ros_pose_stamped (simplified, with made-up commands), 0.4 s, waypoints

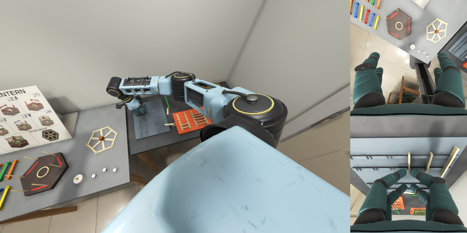R 529 -219 856, -17 -27 -95, 86 -52 -1, 6, tips 19 -11 131, 19 11 131, -19 11 131, -19 -11 131. L 533 250 1180, 0 0 -100, 0 -100 0, 112, tips 19 66 131, 19 -66 131, -19 -66 131, -19 66 131. Base. Head -47 57. Camera 104 -50 1430, 38 -40 -84, -73 -69 0
right_pose: {position: {x: 0.5287, y: -0.2187, z: 0.8562}, orientation: {x: 0.859, y: 0.486, z: -0.142, w: 0.075}}
right_gripper: {position: 0.0059}
right_thumb: {thumb_x: 0.0185, thumb_y: -0.0114, thumb_z: 0.1315}
right_index: {index_x: 0.0186, index_y: 0.0107, index_z: 0.1312}
right_middle: {middle_x: -0.0186, middle_y: 0.0110, middle_z: 0.1311}
right_ring: {ring_x: -0.0186, ring_y: -0.0108, ring_z: 0.1310}
left_pose: {position: {x: 0.5333, y: 0.2501, z: 1.1799}, orientation: {x: 1.000, y: 0.000, z: -0.001, w: 0.000}}
left_gripper: {position: 0.1117}
left_thumb: {thumb_x: 0.0186, thumb_y: 0.0661, thumb_z: 0.1310}
left_index: {index_x: 0.0186, index_y: -0.0661, index_z: 0.1310}
left_middle: {middle_x: -0.0186, middle_y: -0.0661, middle_z: 0.1310}
left_ring: {ring_x: -0.0186, ring_y: 0.0661, ring_z: 0.1310}
base: {forward: 0.0000, left: 0.0000, turn_left: 0.000}
head: {pan: -0.814, tilt: 0.987}

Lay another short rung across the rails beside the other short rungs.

right_pose: {position: {x: 0.5293, y: -0.2201, z: 0.8537}, orientation: {x: 0.859, y: 0.486, z: -0.139, w: 0.077}}
right_index: {index_x: 0.0186, index_y: 0.0110, index_z: 0.1313}
right_middle: {middle_x: -0.0186, middle_y: 0.0105, middle_z: 0.1314}
right_ring: {ring_x: -0.0186, ring_y: -0.0106, ring_z: 0.1314}
left_pose: {position: {x: 0.5332, y: 0.2498, z: 1.1799}, orientation: {x: 1.000, y: 0.000, z: -0.001, w: 0.000}}
base: {forward: 0.0000, left: -0.0001, turn_left: 0.000}
head: {pan: -0.813, tilt: 0.987}
